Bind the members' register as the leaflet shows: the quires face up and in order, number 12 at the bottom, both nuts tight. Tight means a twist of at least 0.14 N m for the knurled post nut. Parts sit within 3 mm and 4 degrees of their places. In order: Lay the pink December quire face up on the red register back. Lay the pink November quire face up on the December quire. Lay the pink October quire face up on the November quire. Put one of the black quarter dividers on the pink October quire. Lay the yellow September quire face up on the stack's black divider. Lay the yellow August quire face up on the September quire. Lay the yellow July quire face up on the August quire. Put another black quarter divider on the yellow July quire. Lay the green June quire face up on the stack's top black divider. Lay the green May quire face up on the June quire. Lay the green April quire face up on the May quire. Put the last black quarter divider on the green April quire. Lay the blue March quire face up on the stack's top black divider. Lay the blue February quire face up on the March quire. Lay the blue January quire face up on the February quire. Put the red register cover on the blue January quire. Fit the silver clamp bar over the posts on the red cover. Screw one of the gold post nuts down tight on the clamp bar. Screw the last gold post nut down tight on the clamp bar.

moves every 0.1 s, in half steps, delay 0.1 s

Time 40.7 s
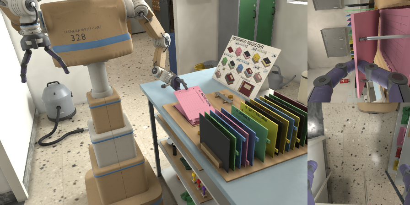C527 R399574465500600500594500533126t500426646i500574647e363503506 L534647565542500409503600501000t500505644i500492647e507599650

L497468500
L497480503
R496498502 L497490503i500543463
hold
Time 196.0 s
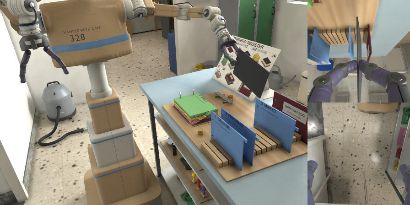C527 R398574463500600500594500533126t500426646i500574647e363503506 L595608547524565428595500532000t500505645i500493645e542559641

hold
hold
hold
hold
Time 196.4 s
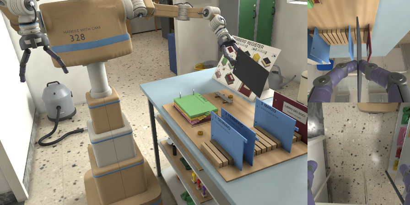C527 R398573464500600500594500533126t500426646i500574647e362503506 L595608548524564428595500532000t500505645i500493645e542559642

L480484501497498506500
L459470500495494511500
L442468492492492517500
L432472482491490524500
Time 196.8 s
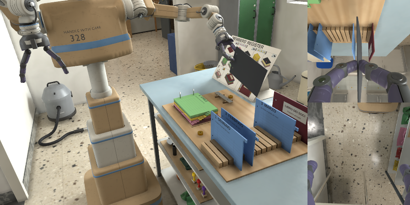C527 R398573464500600500594500533126t500426646i500574647e362503506 L590605548523564427594506535000t500505645i500493645e541560643

L426478477490488529500
L424482476487486532500
L423488477487486532500
L421494479484486532500
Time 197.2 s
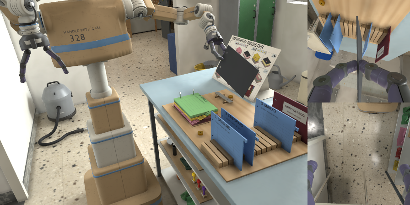C527 R398573464500600500594500533126t500426646i500574647e362503506 L575601542517562424586528542000t500505645i500493645e539565644

L424500481483486530500e485526508
L423506483483488530500e479532511
L426512488483488530500
L432516491481488529500
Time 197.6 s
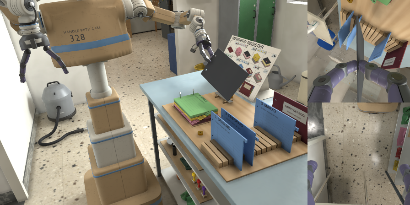C527 R398573464500600500594500533126t500426646i500574647e362503506 L559602538512557419573551546000t500505644i500493645e535571647

L436522498478488529500
L441526502478490529500t500474483i500540469
L446532507477490528500
L452538513478490526500
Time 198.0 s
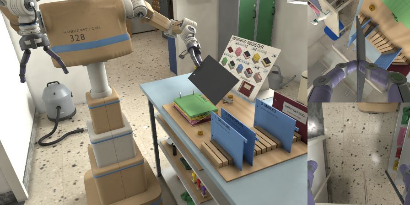C527 R398573464500600500594500533126t500426646i500574647e362503506 L546608537509547412555571543000t500505644i500493645e525583650

L457542520475492526500
L464544524475492526500
L471546531475492526500
L476546535475494526500
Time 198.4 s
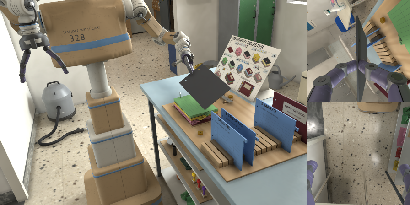C527 R398573464500600500594500533126t500426646i500574647e362503506 L538617541507532406537587533000t500505644i500493645e507594655

L479546537473494526500
L484544540474494525500
L487544546474496525500
L488542551475498526500
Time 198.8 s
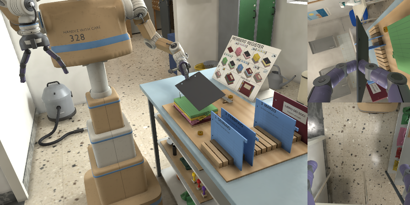C527 R398573464500600500594500533126t500426646i500574647e363503506 L535627549507516401518597517000t500505644i500493646e493598657

L488538560478498523500
L488530565482498519500
L486518561488498513500
L487504549492500506500
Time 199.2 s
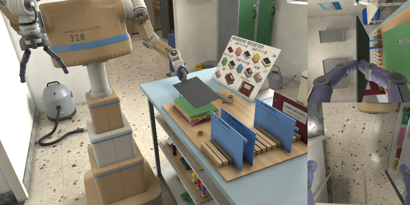C527 R398573464500600500594500533126t500426646i500574647e363503506 L533635562507502400502600502000t500505644i500493646e488598658

L491498527496500502500
hold
hold
hold
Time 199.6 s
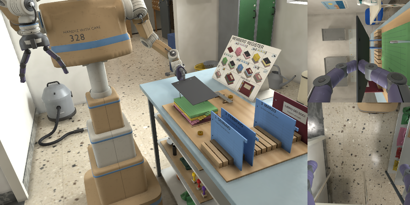C527 R398573464500600500594500533126t500426646i500574647e363503506 L532635566507500400500600500000t500505644i500493646e487597660

L503500500499506501500
L508504500497512503500
L510508498499516504500
L510508498499514504500
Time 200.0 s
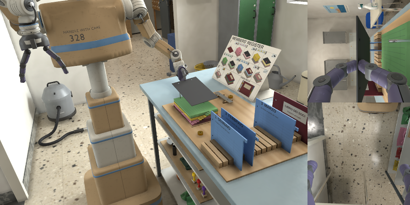C527 R398573464500600500594500533126t500426646i500574647e363503506 L533636566502499400498600499000t500505644i500493646e491597659

L506510500500508503500t500475484i500541468
L500516500500504500500
L496528502
L499534501
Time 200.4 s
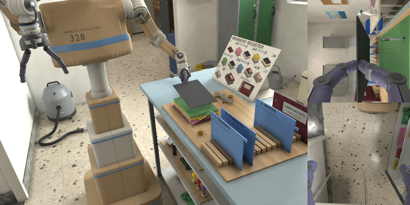C527 R398573464500600500594500533126t500426646i500574647e363503506 L534640566496499400497600499000t500505644i500493646e499596656

L499532501
L497524500
L497512500
hold
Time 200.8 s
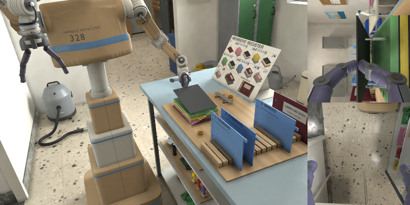C527 R398573464500600500594500533126t500426646i500574647e363503506 L534646566496499400497600499000t500505644i500493646e502598652

hold
hold
L497500500
L497502497
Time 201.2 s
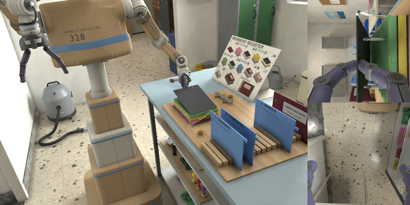C527 R398573464500600500594500533126t500426646i500574647e362503506 L534647566496499400497600499000t500505644i500493646e503598652

L499504499
L497506500499500501500
L497506500
L499506501
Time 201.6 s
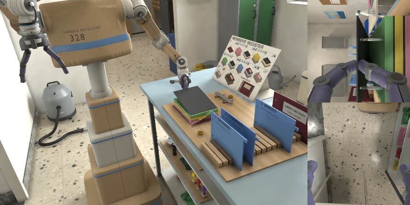C527 R398573464500600500594500533126t500426646i500574647e363503506 L534648565496498400496600499000t500505644i500493646e503599650

hold
hold
hold
L497506500507500501500t500487493i500524486
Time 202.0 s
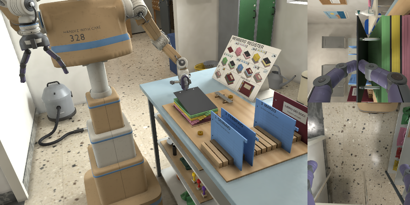C527 R398573464500600500594500533126t500426646i500574647e363503506 L534649565496498400496600499000t500505644i500493646e504599649

L497514500513500504500t500501500i500501500
L497510497523500508500t500502500i500498500
L500500497531500510500t500501500i500498500
L500494497536500512500
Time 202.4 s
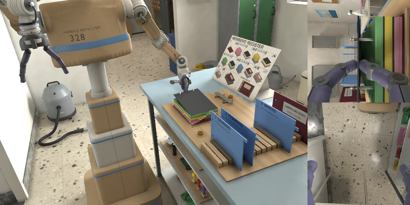C527 R398573464500600500594500533126t500426646i500574647e363503506 L534652565496510401492599511000t500508645i500491646e503599651

L499492499534500510500
L497494503530500509500
L495496509523500508500t500500499
L492498517514500505500
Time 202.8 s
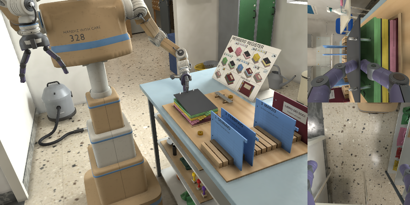C527 R398573464500600500594500533126t500426646i500574647e363503506 L534652565494533406485593533002t500509645i500490646e500595657

L490498526
L482492525501500499500i500501499
L481476515500502494500
L492448503504506484500t500501501i500499500
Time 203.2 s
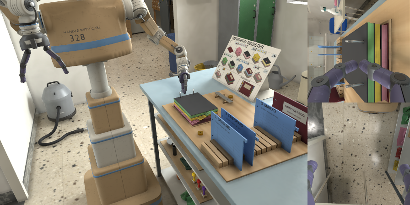C527 R398573464500600500594500533126t500426646i500574647e363503506 L532651569494537407484591538001t500509644i500491646e499592661

R496498502 L510426493509510473500t500502502i500498501
L536426482514516461500t500503501
L559438473515518454500t500502501i500498501
L575454466514520453500
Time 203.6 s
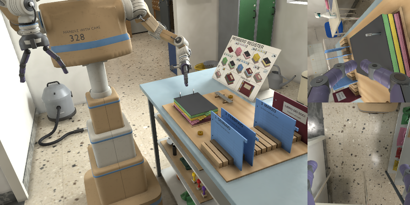C527 R398573464500600500594500533126t500426646i500574647e363503506 L537638567495546411508589546005t500511646i500490646e501586666

L585462459515520451500
L591474456515520451500
L592486452515520451500
L590500450515520451500
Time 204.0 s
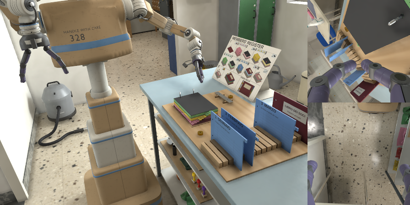C527 R398573464500600500594500533126t500426646i500574647e363503506 L555633558500556417544574551007t500512646i500489647e518580659

L586512449515520451500
L578524449515520451500
L571532451514520450500
L561540456512522449500
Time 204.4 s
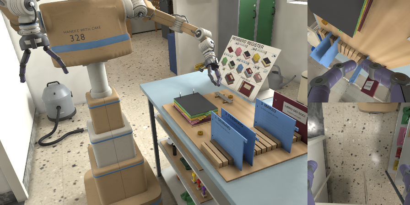C527 R398573464500600500594500533126t500426646i500574647e362503506 L574637547509563423573548548007t500512646i500489647e533575645

L550544462514522450500
L537542469511520453500
L525540474510518457500
L512532484507514466500
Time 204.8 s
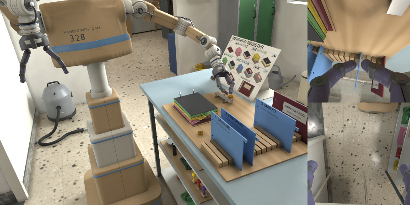C527 R398573464500600500594500533126t500426646i500574647e362503506 L585646539519565426591516537007t500512646i500489647e538577632

L507522493505510474500
L500510500504504487500
hold
hold
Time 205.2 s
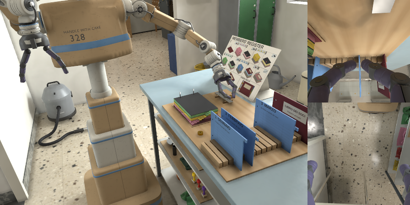C527 R398573464500600500594500533126t500426646i500574647e362503506 L587651537524564427595500532007t500512646i500489647e538580628

hold
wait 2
L494496503
hold
hold
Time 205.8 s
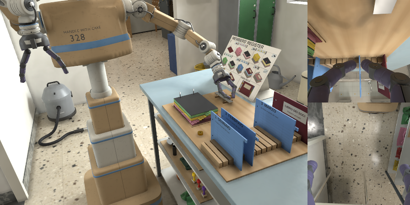C527 R398573464500600500594500533126t500426646i500574647e362503506 L587651538524565428595500532007t500512646i500489647e538580628

hold
B502500500
B507500500
B516500500
B524500500
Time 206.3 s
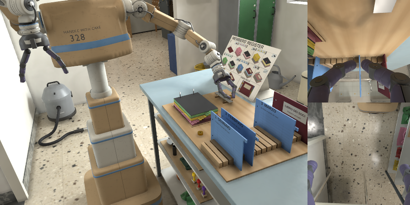C527 R398573463500600500594500533126t500426646i500574647e363503504 L587650537524564427595500532007t500512646i500489647e538580627

B531499500
B536499500
B539499500
B541500500
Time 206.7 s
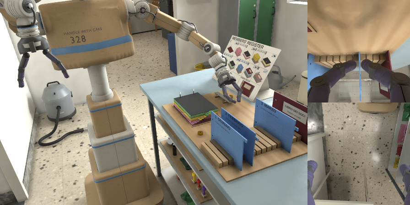C527 R402574451500600500594500533126t500426646i500574647e367503493 L591651525524565428595501532007t500512646i500489647e542581615

B540500500
B537499500
B532499500
B524500500
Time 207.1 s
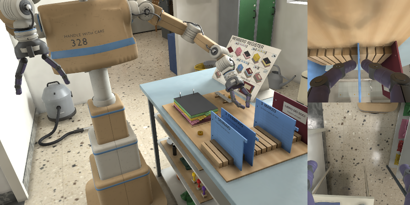C527 R408573435500600500594500533126t500426646i500574647e372503477 L597651509524565428595501532007t500512646i500489647e547580600

L495494506499500499500 B516500500
hold
hold
hold
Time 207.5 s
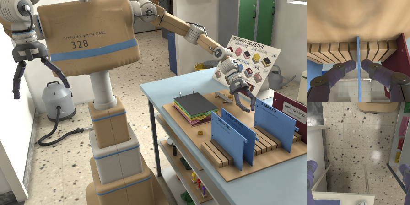C527 R410573428500600500594500534126t500426646i500574647e373503470 L599651502524564427595500532007t500512646i500489647e549580594

hold
hold
L499496499
hold
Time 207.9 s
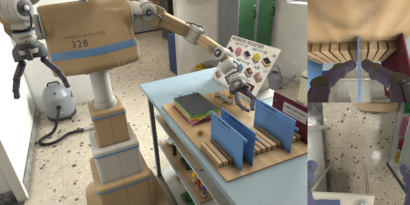C527 R410573429500600500594500533126t500426646i500574647e374503470 L599651502524564427595500532007t500512646i500489647e549581593

hold
hold
hold
hold
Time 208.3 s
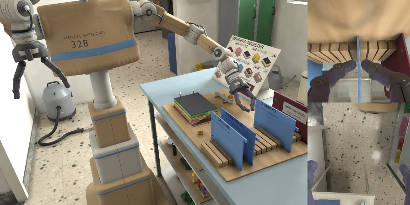C527 R410573429500600500594500533126t500426646i500574647e374503470 L599651503524564427595500532007t500512646i500489647e549580593

L500494489
L503494476
L506494470
L506494473
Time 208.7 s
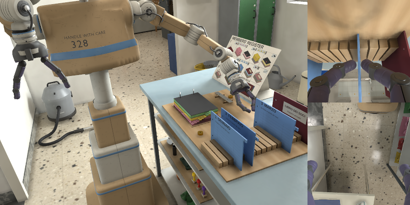C527 R410573429500600500594500533126t500426646i500574647e374503470 L599650500524564427595500532007t500512646i500489647e550581591

L506494479
L504496481
L501496484
L501496487
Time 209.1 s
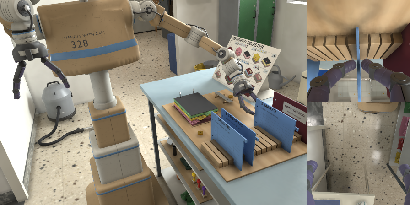C527 R410573429500600500594500533126t500426646i500574647e374503470 L601650495524564427595500532007t500512646i500489647e550582585

hold
hold
hold
Lt500495500i500505500
hold
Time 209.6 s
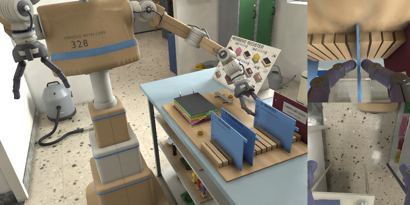C527 R410573429500600500594500533126t500426646i500574647e374503470 L602650493524564427595500532007t500512646i500489647e550583583

Lt500495500i500505500
Lt500495497i500509496
Lt500483490i500525485
Lt500474483i500538472
L496484502t500471481i500540469
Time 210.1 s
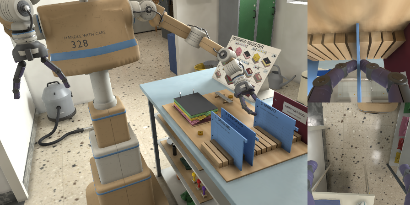C527 R410573429500600500594500533126t500426646i500574647e374503470 L602650493524564427595500532000t500507645i500492646e550583583

L496464504503500500500
L495442509i500540470
L493426510504500501500
L495418509506500503500
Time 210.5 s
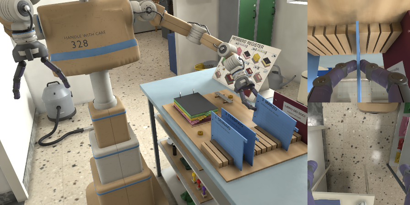C527 R410573429500600500594500534126t500426646i500574647e374503470 L602643494524565428595500532000t500507645i500493646e552579586

L495416509506500503500
L495422509504500501500
L495436509
L496444507501502501500t500476484
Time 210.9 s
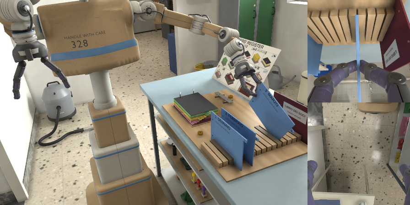C527 R410573429500600500594500533126t500426646i500574647e374503470 L601626495524569431595500533000t500504644i500495645e557567591

L496448507501502501500
L496446507
L493444507
L493444507
